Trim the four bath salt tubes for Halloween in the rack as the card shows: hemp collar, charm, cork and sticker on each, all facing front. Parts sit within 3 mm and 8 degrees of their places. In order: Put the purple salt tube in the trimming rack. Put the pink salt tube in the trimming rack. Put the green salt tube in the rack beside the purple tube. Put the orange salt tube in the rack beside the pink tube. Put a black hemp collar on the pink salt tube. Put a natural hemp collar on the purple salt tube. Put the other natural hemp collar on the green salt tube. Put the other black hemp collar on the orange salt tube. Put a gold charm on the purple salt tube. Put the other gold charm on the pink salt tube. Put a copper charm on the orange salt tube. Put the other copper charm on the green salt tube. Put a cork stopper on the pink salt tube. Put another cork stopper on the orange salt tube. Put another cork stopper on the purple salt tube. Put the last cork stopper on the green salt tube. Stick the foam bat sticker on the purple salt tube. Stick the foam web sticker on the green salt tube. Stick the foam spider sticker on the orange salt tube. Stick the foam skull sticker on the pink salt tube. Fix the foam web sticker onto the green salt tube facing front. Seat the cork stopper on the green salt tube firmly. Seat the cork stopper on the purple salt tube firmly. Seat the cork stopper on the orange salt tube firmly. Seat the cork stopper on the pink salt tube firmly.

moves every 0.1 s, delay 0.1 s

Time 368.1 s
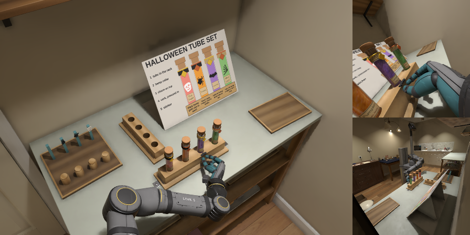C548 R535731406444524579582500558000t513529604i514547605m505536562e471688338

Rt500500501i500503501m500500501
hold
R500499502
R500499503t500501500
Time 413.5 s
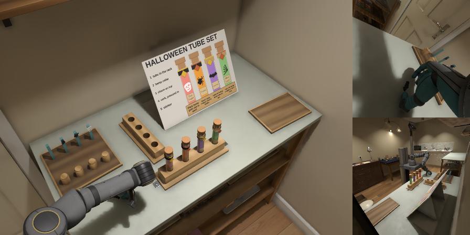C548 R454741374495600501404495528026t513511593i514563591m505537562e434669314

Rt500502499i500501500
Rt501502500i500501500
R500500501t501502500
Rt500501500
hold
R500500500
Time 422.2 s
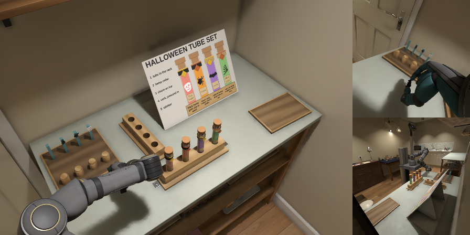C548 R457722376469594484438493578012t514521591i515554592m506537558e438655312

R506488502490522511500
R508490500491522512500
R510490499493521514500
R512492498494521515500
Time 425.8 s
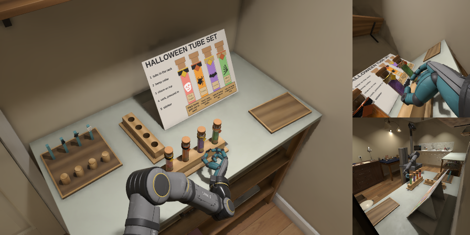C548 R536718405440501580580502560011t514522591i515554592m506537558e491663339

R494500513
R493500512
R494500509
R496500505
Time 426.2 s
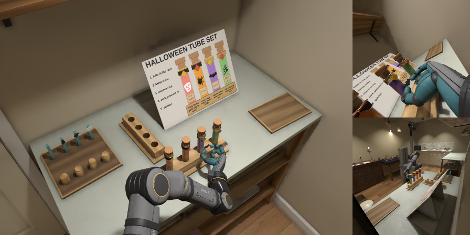C548 R535718410440502580580502560011t514522591i515554592m506537558e491663339

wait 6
R499499500
hold
hold
hold
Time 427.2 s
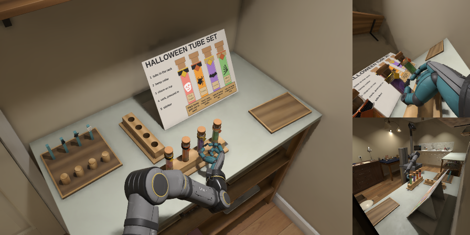C548 R534718411440502580580502560011t514522591i515554592m506537558e490663339

hold
R499502500500502500500
R497504501500503500500
R496505501500504500500
R496504502
R497502502
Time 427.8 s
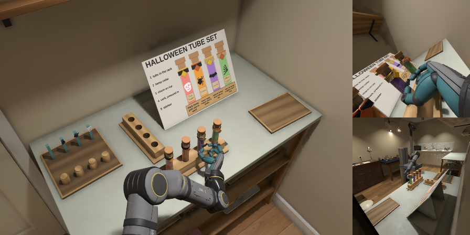C548 R533719411442502582582502558011t514522591i515554592m506537558e489663339

R497501503
R497500503
R497500503
hold
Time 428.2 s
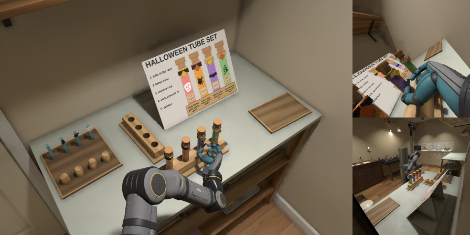C548 R533719412443502582582502557011t514522591i515554592m506537558e489663339

R498501502
R499501502
R498500502
R498500502
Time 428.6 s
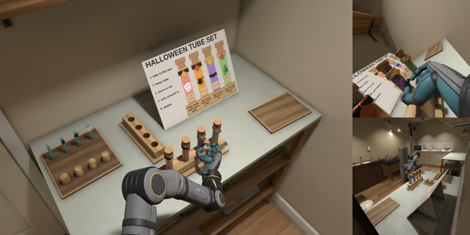C548 R532719412443502582582502557011t514522591i515554592m506537558e489663339

R497500503
hold
R500500500
hold
hold
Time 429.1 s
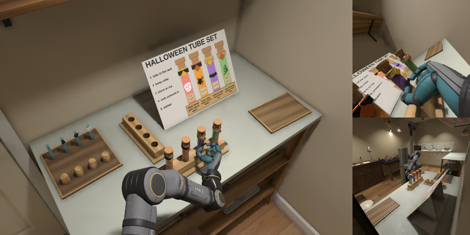C548 R532719413444502583583502556011t514522590i515555591m506537558e488663339

hold
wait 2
R499499501
R498499502
R497500503
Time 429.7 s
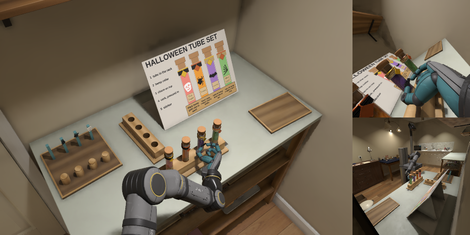C548 R532719412443502582582502557011t514522591i515555592m506537558e489663339

R497500504
hold
hold
hold
hold
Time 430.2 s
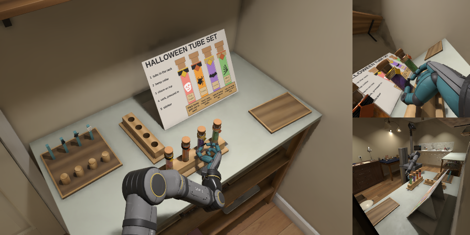C548 R532719413444502583583502556011t515522590i515555591m506537558e489663339

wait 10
R498500502
hold
hold
hold
R499500501
hold
hold
hold
R499500500
hold
hold
R500500501
Rt499501499
Rt499500500i500499500
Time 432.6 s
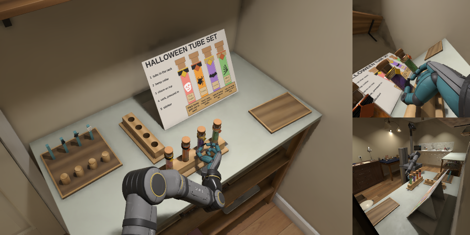C548 R532719413443502582582502557011t514522590i515555591m506537558e489663339

Rt500499500i500501500
hold
Rt500499500
hold
Ri500501500m500500501
Rt500501500m500500502
Ri500501500m500500503
Rm500500503
Rm500500503
hold
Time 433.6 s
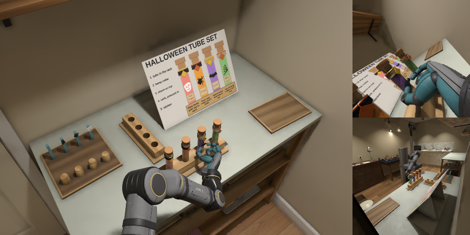C548 R532720413443502582582502557012t514522591i514557592m506537561e489663339

hold
Rt499496500i499505500
Rt499493500i499507500
hold
hold
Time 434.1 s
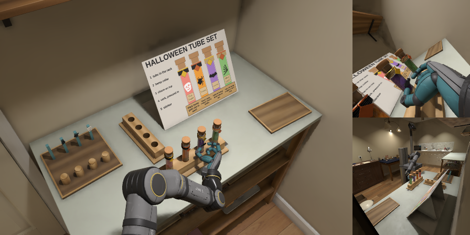C548 R532720413443502582582502557019t513517591i514562592m506537562e489663339

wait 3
R499499500
R499498500
R500498498
R502497496
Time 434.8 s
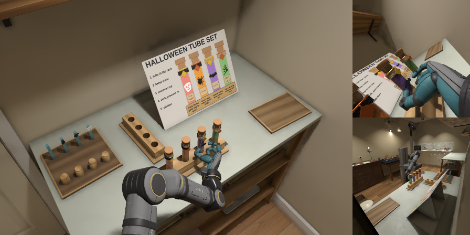C548 R532719413443502582582502557023t513515591i513564592m506537562e489663339

R504497494
R505497493
R505498493
R505498494
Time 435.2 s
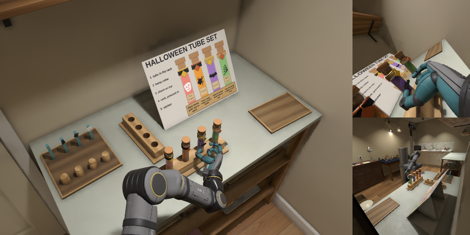C548 R533719411443502582582502557023t513515591i513564592m506537562e489662339

hold
hold
hold
hold
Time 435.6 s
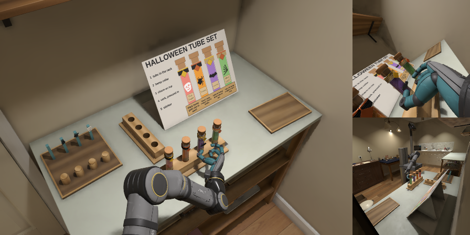C548 R534718410443502582582502557023t513515591i513564592m506537562e490662338

R500489493500500501500
R499476487
R494457486499500502500
R487443489498500503500e480451479
R477436495497500504500e473445472
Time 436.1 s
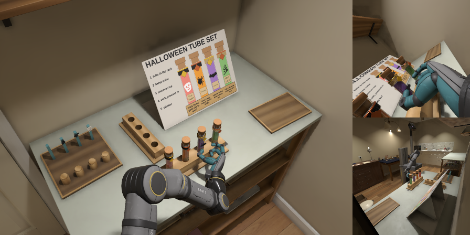C548 R534713407444501583583503556023t513515591i513564592m506537562e489657337

R468435498497500504500
R459438501498500504500
R451442503498500504500
R443448505498500504500
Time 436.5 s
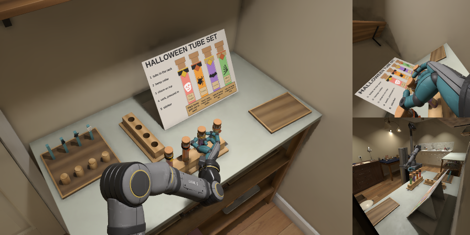C548 R526694406444502583583508556023t513515591i513564592m506537562e480640327

R437455506497500504500
R430463507497500504500e483466447
R426470509497500504500e485474453
R424479511497499504500e484484464
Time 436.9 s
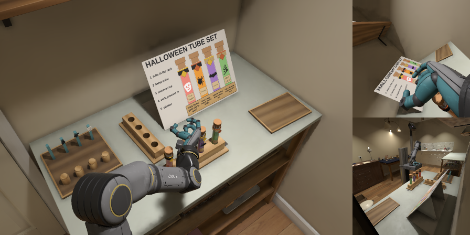C548 R509679407444501583582512555023t513515591i513564592m506537562e474625311

R424488513497499504500
R424496513498499504500
R423502513498500504500
R424508512498500504500
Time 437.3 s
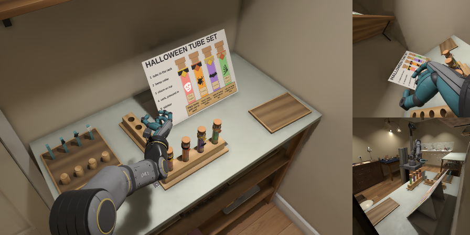C548 R489674410444502583582516555023t513515591i513564592m506537562e469621301

R426512513497500504500
R427516513497500504500
R428518513497500504500e458524500
R427519512497500504500e456528499
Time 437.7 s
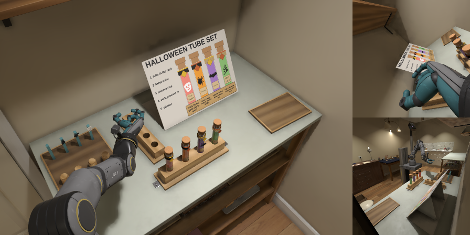C548 R466676414444501583581521555023t513515591i513564592m506537562e460625300

R426519511497500504500e455532498
R426520512497501504500e456535498
R427520513e457540498
R428517514498501503500e459544498
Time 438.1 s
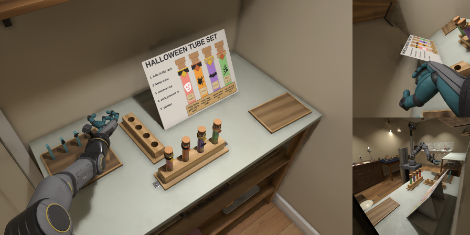C548 R441682418444501583580527554023t513515591i513564592m506537562e446633300

R430513515498500504500e463546497
R439508512498500504500
R451504508498499503500
R468502504
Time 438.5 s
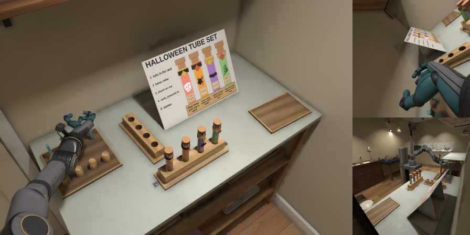C548 R420687423445501583580530552023t513515591i513564592m506537562e435647300

hold
hold
hold
hold
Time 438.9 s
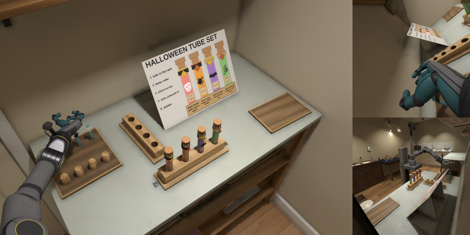C548 R412687423444502583579532553023t513515591i513564592m506537562e432651300

R501499501
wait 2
B500501500
B499509500
B498522499
B496532499
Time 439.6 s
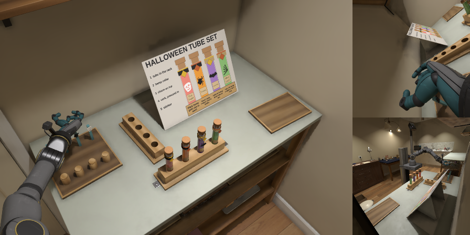C548 R412687423444502583579532553023t513515591i513564592m506537562e432651299

R497499497500500500500 B497530499
B498518500
R503500502
hold
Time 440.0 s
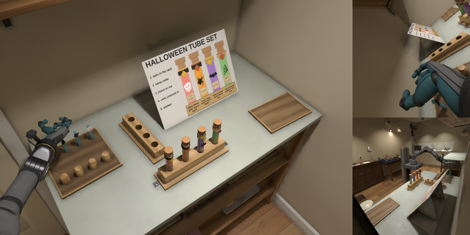C548 R403687415444502583579532552023t513515591i513564592m506537562e424651292

hold
hold
R500512498t500502500i500498500
R501526497t501505500i501495500
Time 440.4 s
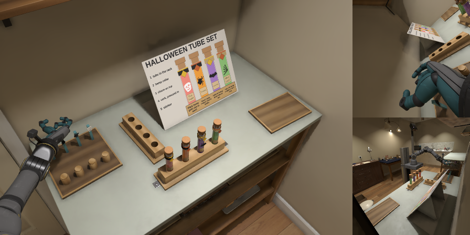C548 R404687416444502583579532552023t513515591i513564592m506537562e424651292

R501546497
R501559497
R502567500t500501499i500498499m500500499e491540512
R502567502t500499500i499500500m499500500e493543513
